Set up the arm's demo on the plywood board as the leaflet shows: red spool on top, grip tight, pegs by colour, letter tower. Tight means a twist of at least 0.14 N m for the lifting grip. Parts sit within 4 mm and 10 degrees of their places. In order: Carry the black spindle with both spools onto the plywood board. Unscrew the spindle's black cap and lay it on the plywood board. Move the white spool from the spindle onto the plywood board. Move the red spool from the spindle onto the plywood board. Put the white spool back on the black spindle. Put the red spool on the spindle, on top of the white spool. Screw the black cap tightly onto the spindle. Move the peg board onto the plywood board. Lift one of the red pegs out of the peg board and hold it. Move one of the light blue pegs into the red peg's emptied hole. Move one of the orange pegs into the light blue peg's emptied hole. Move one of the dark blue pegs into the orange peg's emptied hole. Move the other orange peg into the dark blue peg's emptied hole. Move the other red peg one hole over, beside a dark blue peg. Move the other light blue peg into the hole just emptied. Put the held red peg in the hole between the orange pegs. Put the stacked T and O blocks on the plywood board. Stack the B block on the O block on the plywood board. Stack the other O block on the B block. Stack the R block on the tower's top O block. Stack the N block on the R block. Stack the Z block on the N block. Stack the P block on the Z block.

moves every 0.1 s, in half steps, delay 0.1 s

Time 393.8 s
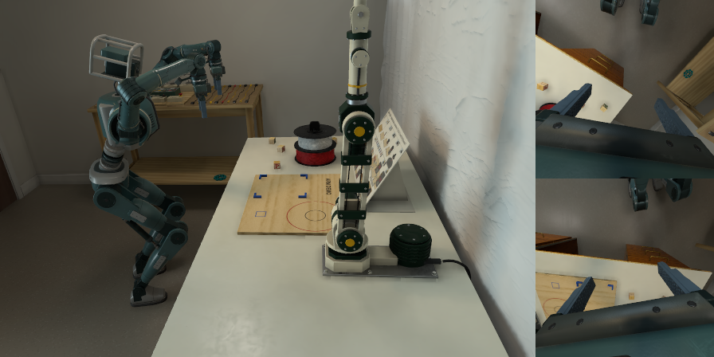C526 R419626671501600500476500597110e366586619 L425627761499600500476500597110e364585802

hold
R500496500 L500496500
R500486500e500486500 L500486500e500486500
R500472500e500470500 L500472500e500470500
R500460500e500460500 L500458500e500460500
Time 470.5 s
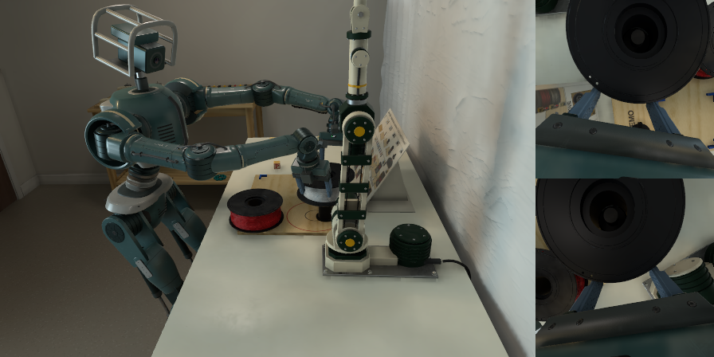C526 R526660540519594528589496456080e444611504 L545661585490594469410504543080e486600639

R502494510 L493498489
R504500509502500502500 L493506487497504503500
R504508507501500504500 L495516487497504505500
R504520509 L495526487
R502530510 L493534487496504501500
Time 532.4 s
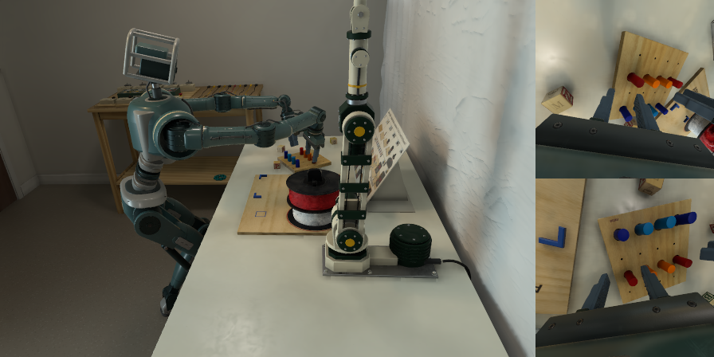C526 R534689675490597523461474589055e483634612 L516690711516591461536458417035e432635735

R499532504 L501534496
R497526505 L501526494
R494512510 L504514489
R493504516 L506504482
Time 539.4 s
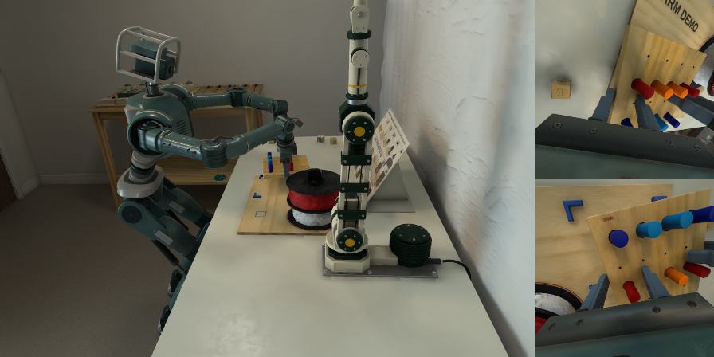C526 R503677620500597523500477597057e443630565 L501678655500592461501461408038e454629736

B500504489
B500503490
B499503491
B499503492
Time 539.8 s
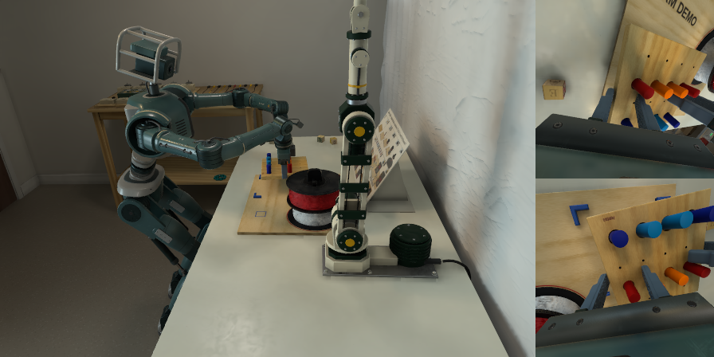C526 R501677617501597523503477597057e439630564 L500678652499592461498461408037e456629734

B500503493
B500502494
B500501495
B500501495
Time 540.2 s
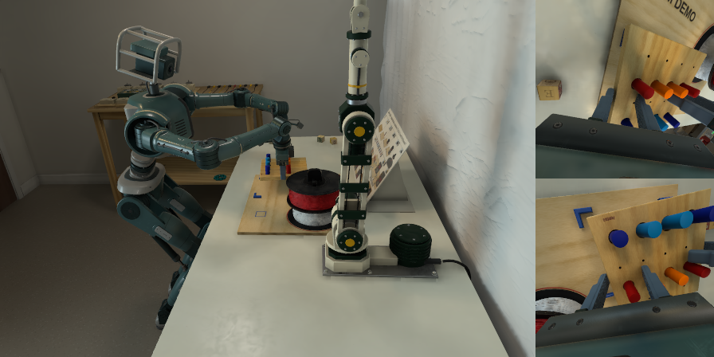C526 R500677616501597523505477597057e437630564 L500678651499592461497461408038e457629734

B500501496
hold
hold
B499502496
B499505485
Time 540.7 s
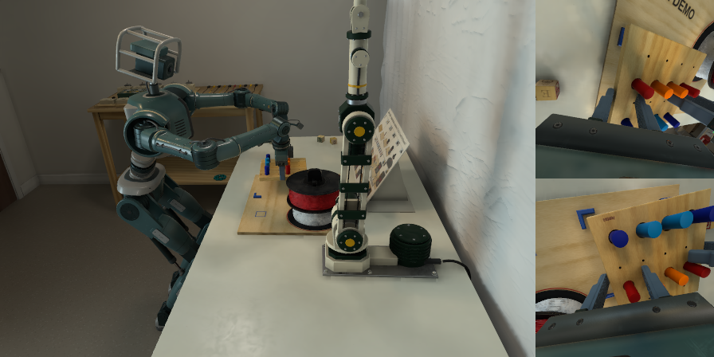C526 R500677615501597523506477597057e436630563 L500678650498592461496461408038e457629733

B499508476
B499507479
hold
hold
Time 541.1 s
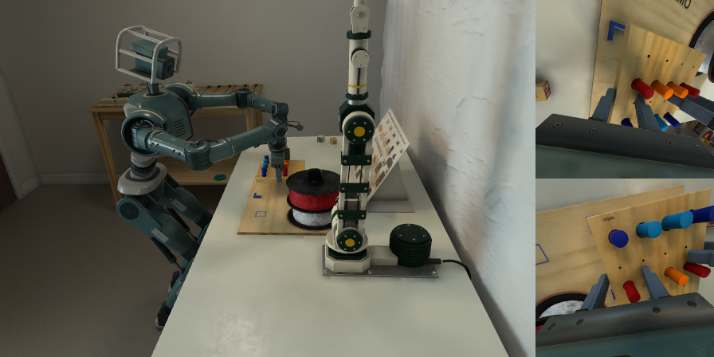C526 R496677611502597523511477597057e430630562 L498678645496592461491461409038e461629731

hold
hold
hold
R500506516 L493504477
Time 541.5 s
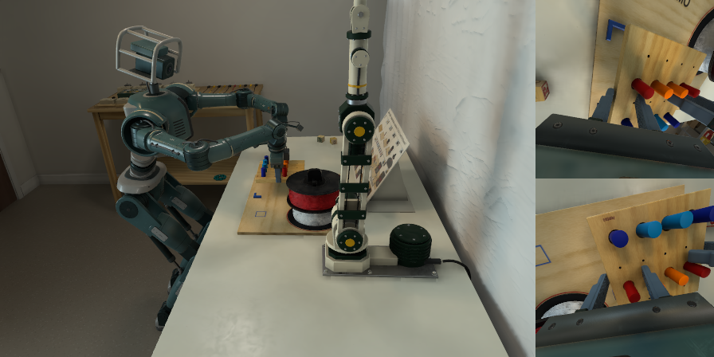C526 R496677611502597523511477597057e430630562 L498678646496592461491461409038e460629731

R499518515506500499500 L494518475
R500530516 L495530477
R501536522508498498500 L494536483
R502536526 L493534487
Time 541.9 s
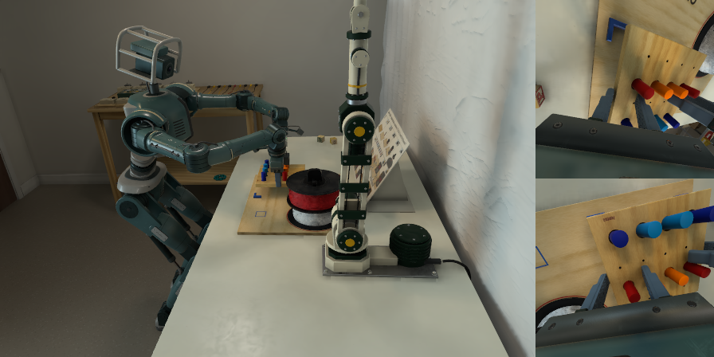C526 R496685610503597523512477597057e429633562 L499686645496592461491461409037e460632730

R502528528 L495526487
R501512524 L494512485
L494500481
R501496520
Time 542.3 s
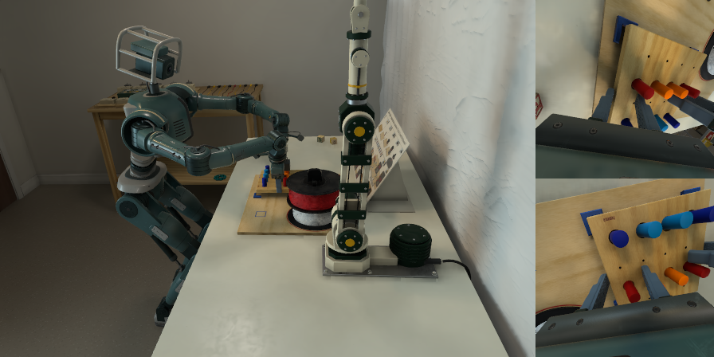C526 R497688611503597523512477597057e430635563 L499690646496592461491461409037e460634730

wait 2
R499500521 L492498481
R497504521 L492504481
R499508521 L492508481
R499510521 L491510479
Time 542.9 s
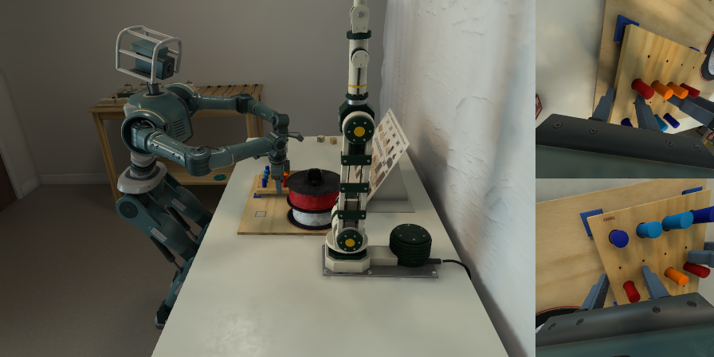C526 R496690611503597523512477597057e429636562 L499691646496592461490461409037e460635730

R501512520 L493510479
R501510520 L494508481
hold
hold
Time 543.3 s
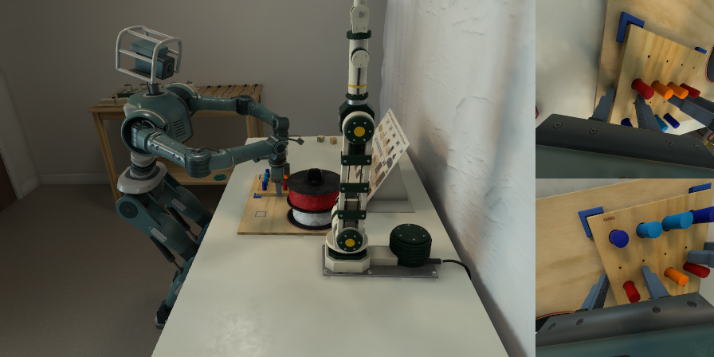C526 R496693611503597523512477597057e429637563 L499694646496592461490460409037e460637730

R500498510504500499500 L496498491496500501500
R500500502500500500500 L500500498500500500500
R501498496 L501498504
R500496492 L502496508
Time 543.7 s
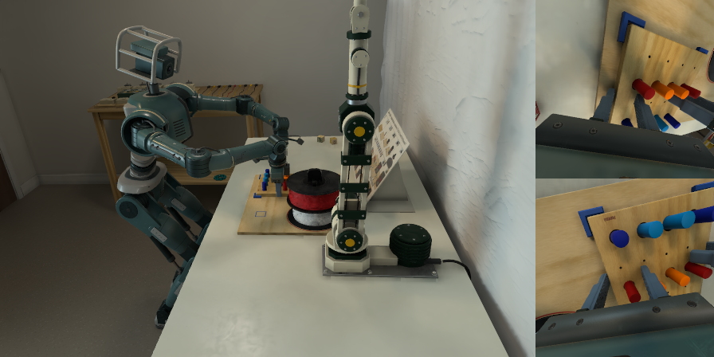C526 R496692610503598522512478597055e430637563 L499694647496592461490461408035e460636730

R498480490 L502480508
R499464494 L499462504
R500454498 L498454502
R500456498 L500458502
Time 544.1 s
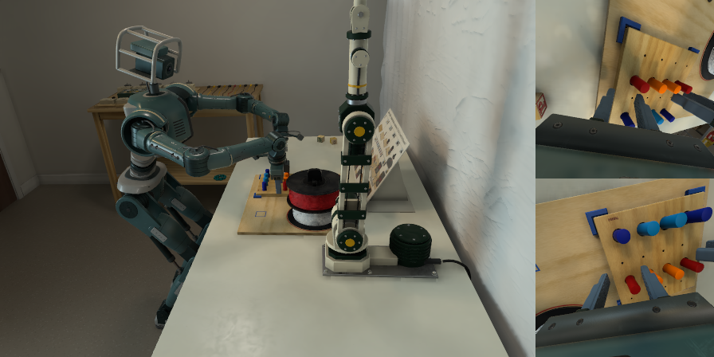C526 R496686609503597523512477597055e429634561 L499687647496592461490460409035e460633732

R495460497500506500500 L503464497499506496500
R490464492498516500500 L503470493501516494500
R480472484495534503500 L502480491501534487500
R472480478495552507500 L505490493499550480500
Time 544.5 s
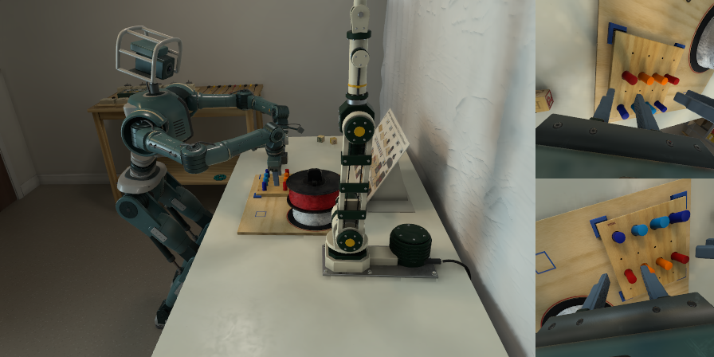C526 R494678607505598520525479595055e427631559 L499680646496592461476461411035e460630731

R465484473494562508500 L505496493499558478500
R463484472494564508500 L506498490501560477500
R461484472494566508500 L506500488501560475500
R461484472494566510500 L508500490500562473500
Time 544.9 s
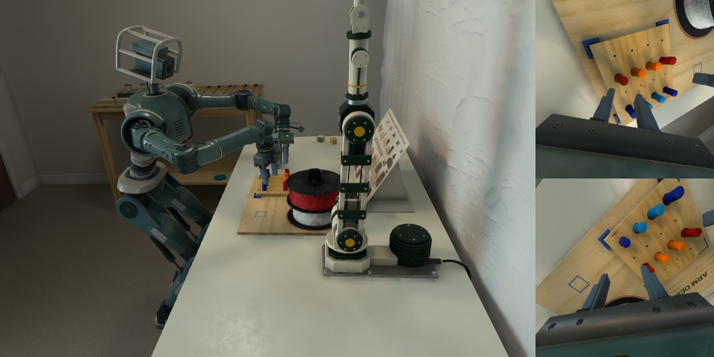C526 R485674601507599513568485572055e420628553 L501680644495593463433469432035e460630727

R461484472494566510500 L508500490501562475500
R462484470494566508500e475484479 L508500490501560475500
R462484470494564508500e473484481 L508500490499560476500
R461484472494564508500e476486485 L508500490499560478500
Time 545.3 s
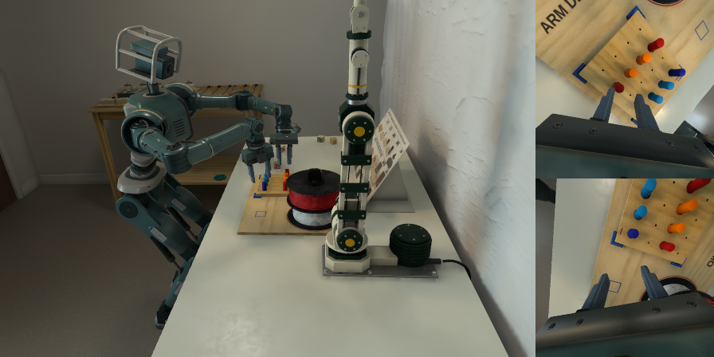C526 R477671595505600505595493531055e414625548 L502680642496593464405485471035e460630722

R464486475494558508500 L506500490501554479500
R468488478495550507500 L504498491499546480500
R478492484497536505500 L505500493499534486500
R488496491497522503500 L503500495500520492500
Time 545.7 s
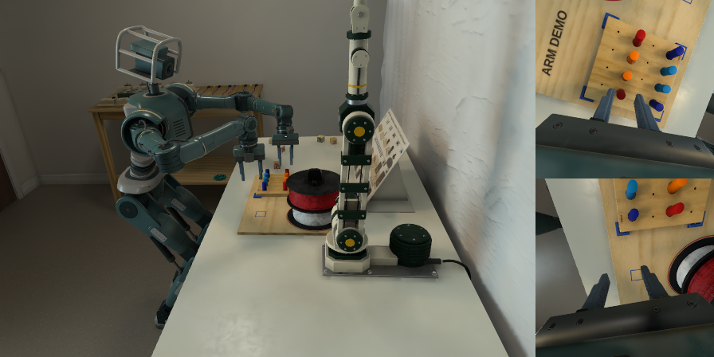C526 R470668590501600500600499492055e410624546 L504680640497594466400499508035e460630719

R493498497 L502500498501510496500
hold
R500500500
hold
L500502500
L500512502
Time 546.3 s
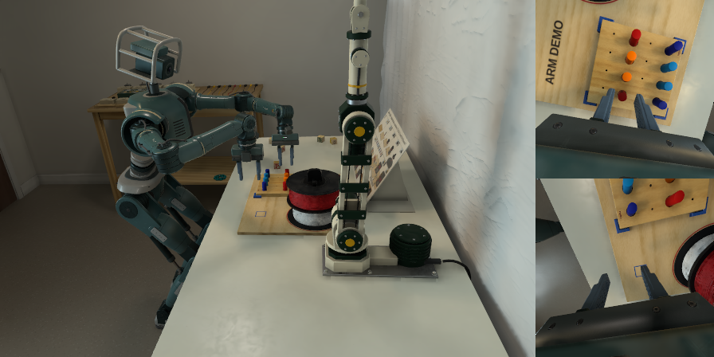C526 R469668590501600500599499490055e410624546 L504680640497594466401501510035e460630718

L501526504
L503534503
L502538502
L500536500
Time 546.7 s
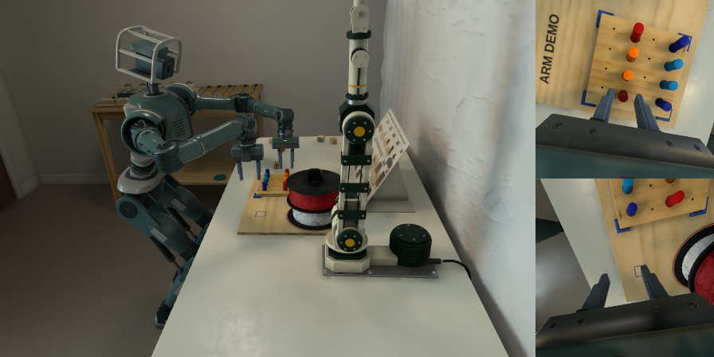C526 R469668590501600500600499490055e410624546 L504686641497594466401501510035e460633719

L500528498
L500514500
hold
hold
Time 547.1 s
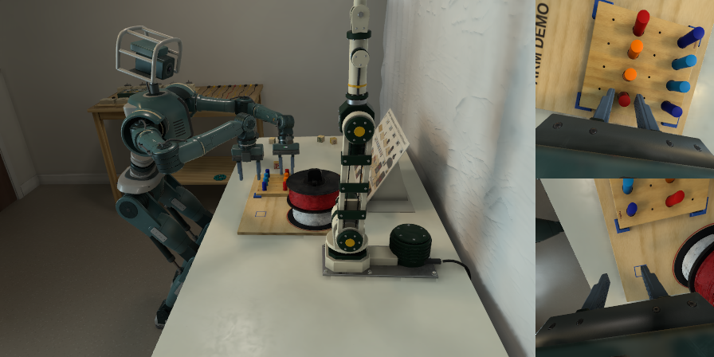C526 R469668590501600500600499490055e410624546 L504691641497594466401500510035e459635718

L500500500
R500500500500500500481 L500500500500500502465
hold
hold
hold
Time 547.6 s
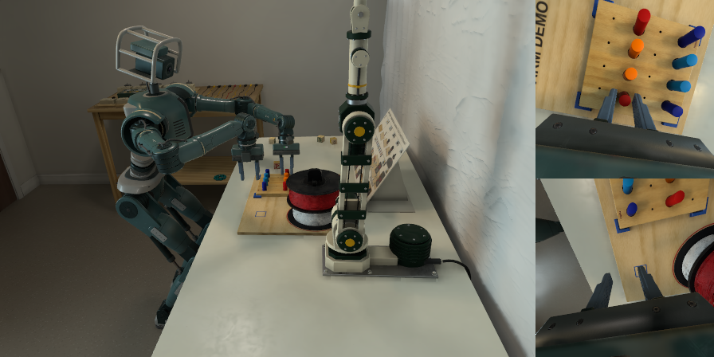C526 R469668590501600500600499490036e410624546 L504691641496594466401500510019e459635718

hold
hold
L500498500
L500484500
R500500502 L500468500
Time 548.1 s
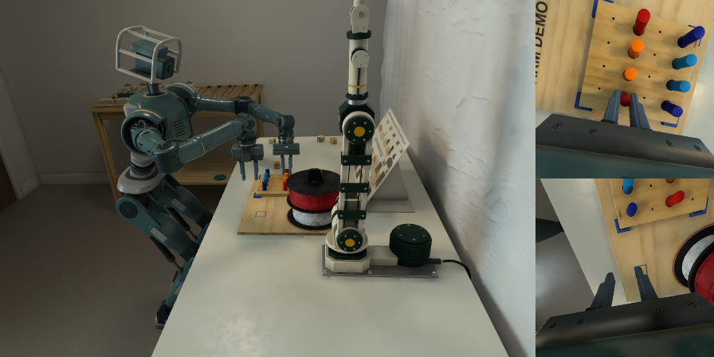C526 R469668590501600500600499490036e410624546 L504690641496594466401500510016e460635718

R506502517 L500452500
R515506538 L499442504
R524510560 L498446529
R532514577 L496456556
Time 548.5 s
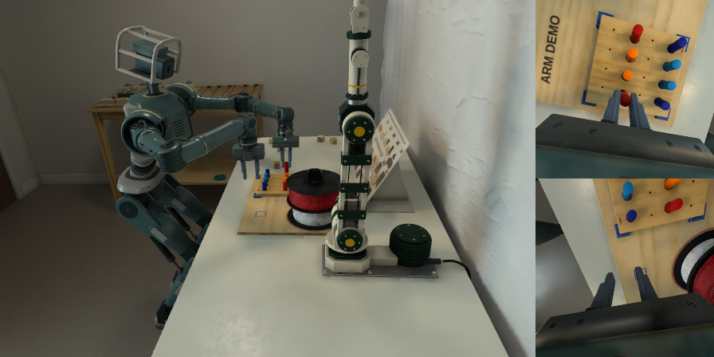C526 R471669595501600500600499490036e416624550 L504679642496594466401500510016e460629721

R535514589 L496474581
R535514590 L495488595
R534516587 L493494604
R529520575 L493496604
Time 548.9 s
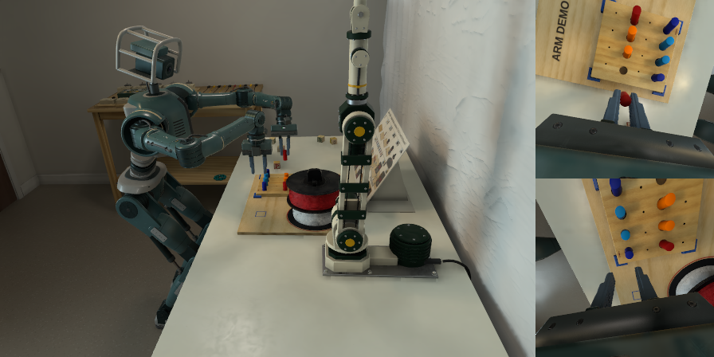C526 R479672615500600500600500490036e430625562 L503674660497594466401500510016e459628742

R518528545e528506533 L493496602500500500500
R508534519e509508512 L494496600
R501522504 L495496594
L495496579
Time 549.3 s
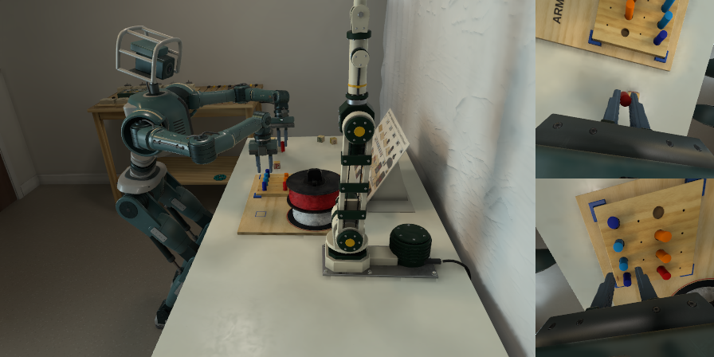C526 R482678623500600500599500490036e434627567 L501673683497594466400501510016e453629760

L497498558
L498500535
L498500517
hold
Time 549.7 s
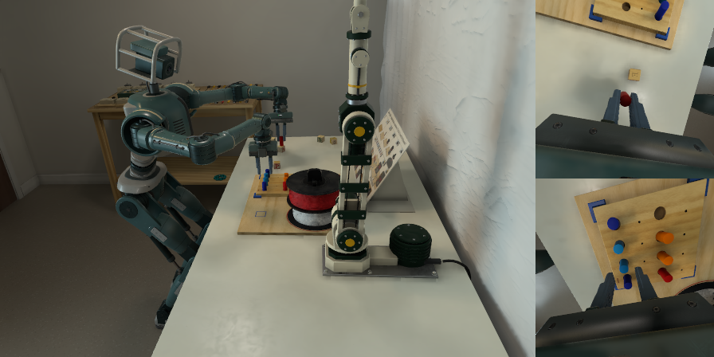C526 R482678623501600500600499490036e434627567 L500673694497594466401500510016e450629766

hold
hold
R500514500
R498530502
